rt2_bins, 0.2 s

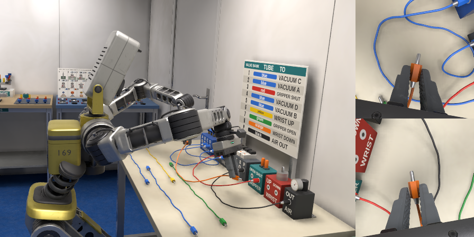R 494 -271 100, 19 -33 -93, -86 -51 0, 15. L 475 168 98, 22 31 -93, 80 -60 -1, 15. Base. Camera -87 -1348 521, 31 93 -19, 95 -31 6

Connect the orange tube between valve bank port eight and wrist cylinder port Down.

0 137 121 128 128 128 157 228 140 103 128 128 128 102 228 128 128 128
